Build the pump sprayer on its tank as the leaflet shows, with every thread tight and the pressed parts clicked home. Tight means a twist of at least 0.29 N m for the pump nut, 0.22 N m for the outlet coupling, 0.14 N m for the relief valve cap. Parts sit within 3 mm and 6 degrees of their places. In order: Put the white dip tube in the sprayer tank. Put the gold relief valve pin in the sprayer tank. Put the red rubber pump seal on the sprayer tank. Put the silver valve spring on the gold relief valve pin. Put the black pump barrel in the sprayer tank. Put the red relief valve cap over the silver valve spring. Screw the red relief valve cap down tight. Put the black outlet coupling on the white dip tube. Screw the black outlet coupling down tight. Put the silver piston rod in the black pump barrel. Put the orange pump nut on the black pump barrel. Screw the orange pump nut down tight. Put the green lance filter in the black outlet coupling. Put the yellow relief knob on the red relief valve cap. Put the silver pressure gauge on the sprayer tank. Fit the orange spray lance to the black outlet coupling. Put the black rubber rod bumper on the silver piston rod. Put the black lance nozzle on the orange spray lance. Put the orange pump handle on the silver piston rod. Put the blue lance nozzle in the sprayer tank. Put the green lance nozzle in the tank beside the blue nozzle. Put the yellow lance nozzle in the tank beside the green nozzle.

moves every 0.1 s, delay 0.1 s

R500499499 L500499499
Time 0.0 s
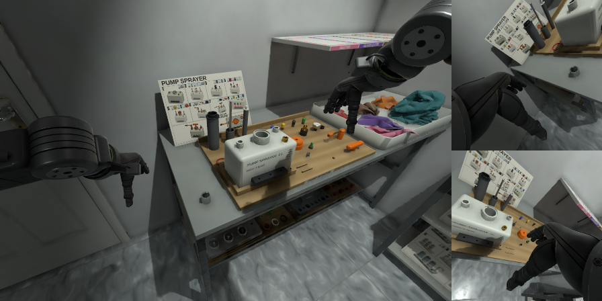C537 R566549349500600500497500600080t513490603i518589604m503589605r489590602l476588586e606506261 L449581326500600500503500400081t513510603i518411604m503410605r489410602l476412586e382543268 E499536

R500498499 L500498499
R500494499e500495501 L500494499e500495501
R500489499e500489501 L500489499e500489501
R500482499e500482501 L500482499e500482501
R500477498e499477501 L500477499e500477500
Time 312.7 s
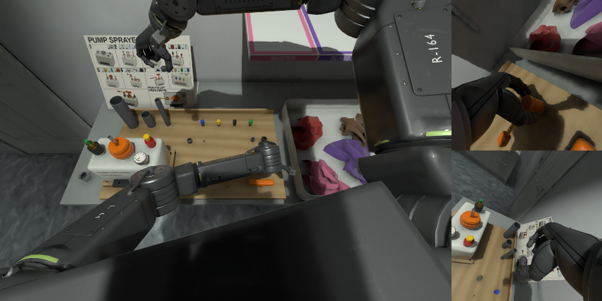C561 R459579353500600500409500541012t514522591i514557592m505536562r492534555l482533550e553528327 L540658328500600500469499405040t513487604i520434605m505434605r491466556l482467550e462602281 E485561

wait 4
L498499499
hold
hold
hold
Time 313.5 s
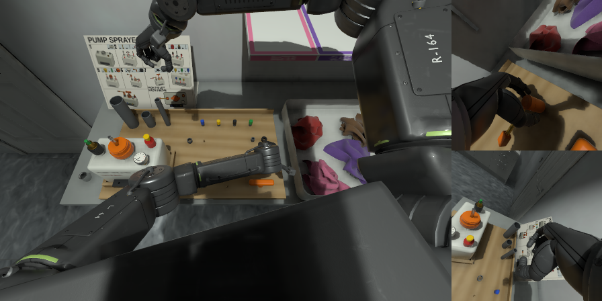C561 R459579353500600500409500541012t514522591i514557592m505536562r492534555l482533550e553528327 L540658328500600500469499405040t513487604i520434605m505434605r491466556l482467550e462602281 E485561

hold
Lt500495500i500505500m500505500
hold
Li500505500
Lt500496500i500505500m500505500
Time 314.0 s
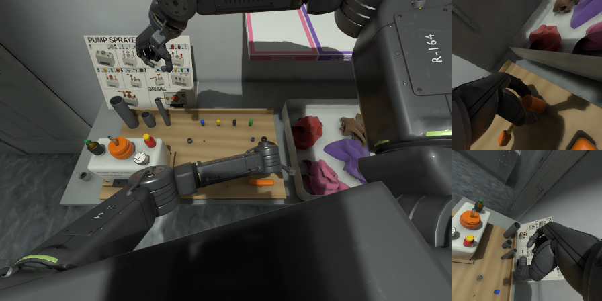C561 R459579353500600500409500541012t514522591i514557592m505536562r492534555l482533550e553528327 L540658328500600500469499405031t513483604i520439605m505439605r491466556l482467550e462602281 E485561

Lt500497500i500505500
Lt500497500i500505500m500504500
Lt500497500i500505500m500505500
Lt500496500i500505500
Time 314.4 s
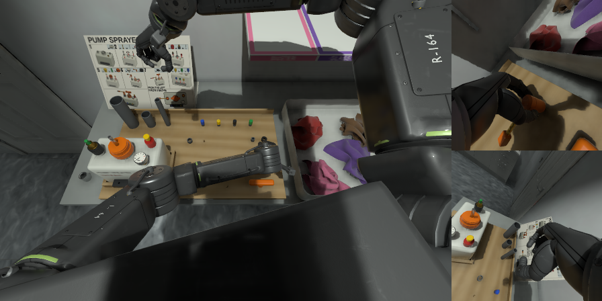C561 R459579353500600500409500541012t514522591i514557592m505536562r492534555l482533550e553528327 L540658328500600500469500405022t513480604i520445606m505445605r491466556l482467550e462602281 E485561

Li501500500m500505500
Lt500501500i500499500m500505500
L499496498m500505500
L499489498t500494499i499505499m500502499r500500499
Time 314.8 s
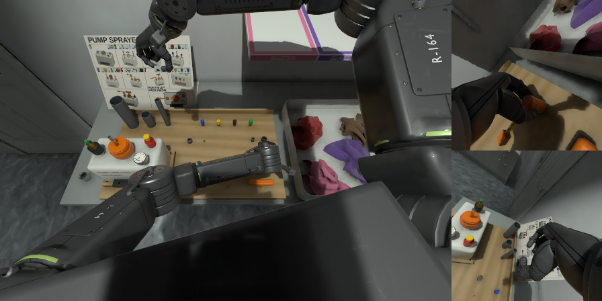C561 R459579353500600500409500541012t514522591i514557592m505536562r492534555l482533550e553528327 L540658328500600500469500405021t513480604i520444606m505448606r491466556l482467550e462602281 E485561

L498482498t501485496i499510497m499505497r500500497l500500498
L499477498i499509498
L499480499t502484496i499509498m500505497l501500498
L499488499500499500500i498510497r500500498l501500498
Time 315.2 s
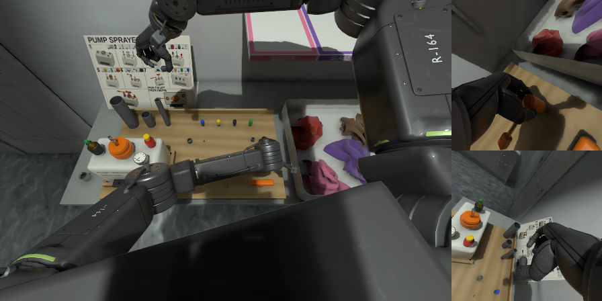C561 R459579353500600500409500541012t514522591i514557592m505536562r492534555l482533550e553528327 L540651328500600500469500405017t512477604i520445606m505450604r491466553l482467548e460601282 E485561

Lt502484496i498511497m500506498r500500498
L499498499t502484495i498512496r500500498l500500498
Lt503483495r500500498l500500498
Lr500500498
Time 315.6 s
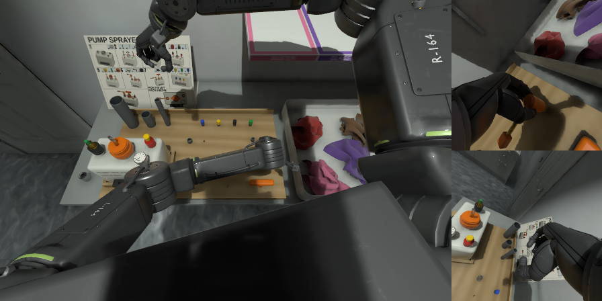C561 R459579353500600500409500541012t514522591i514557592m505536562r492534555l482533550e553528327 L539650328500600500470500405016t512477604i521445606m505450605r492466551l482467546e460601282 E485561

L496494498t503482494i498512496m500507497r500500498l500500498
L488484498500501500500t503481494i498513496r500499498
L475474498l500499498e471493510
L460466498499501500500t504479493m499507496r500499498e455481518
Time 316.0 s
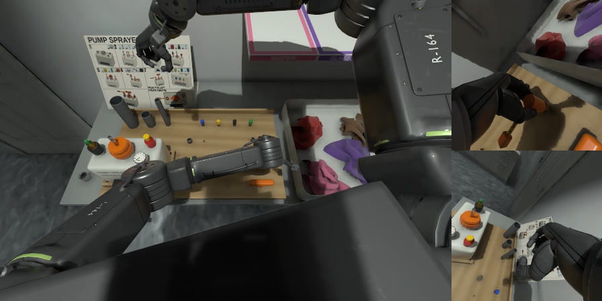C561 R458579353499600500409500541012t514522591i514557592m505536562r492534555l482533550e553528327 L534644328500600500470500405016t512477604i521446606m505450605r492465548l482466544e455600284 E485561

L449463497t504477492i497515495m499508496e444467524
L443463496499501500500r500499499l500499499e438455525
L441465496e437446522
L440465496498501501500e439438517
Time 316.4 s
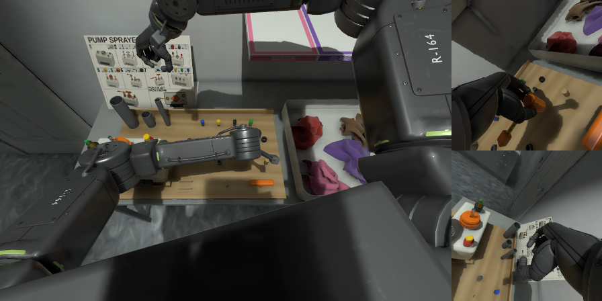C561 R459579353500600500409500541012t514522591i514557592m505536562r492534555l482533550e553528327 L515632327501600500468500405015t512476604i521445606m505451604r492465547l482465542e435587291 E485561

L439465496e442433510
L438466497497501501500e444432501
L438468497e443444489
L438469496e443458478
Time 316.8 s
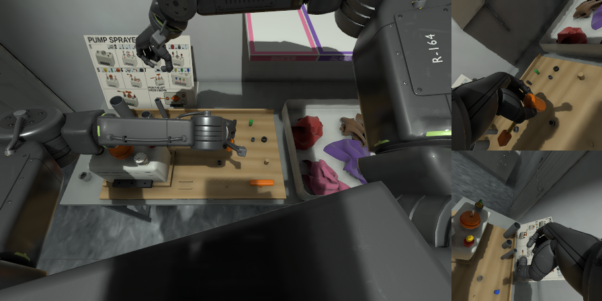C561 R459579352500600500409500541012t514522591i514557592m505536562r492534555l482533550e553528327 L497622326500600498468499405015t512476604i521445606m505451604r492465547l482465542e415565292 E485561

L437469496498501500500e444467469
L436470497t505478492i496516494m500506497r500499500e445472462
L436471497e449478457
L436472497498500501500e453484453
